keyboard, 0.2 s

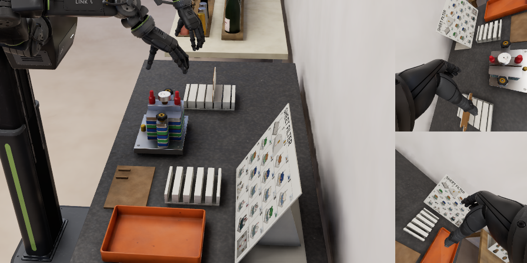R -91 632 1258, 0 100 0, 100 0 -8, 81, tips 13 -10 103, 18 89 104, 3 89 105, -11 90 102, -24 88 86. L -50 749 1691, -14 97 19, -66 -23 71, 81, tips 13 10 103, 18 -89 104, 3 -90 105, -11 -90 102, -24 -88 86. Base. Camera 1882, -1 56 83, 100 1 0

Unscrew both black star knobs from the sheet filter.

L> a21 f38 s7 k3 e18 j1
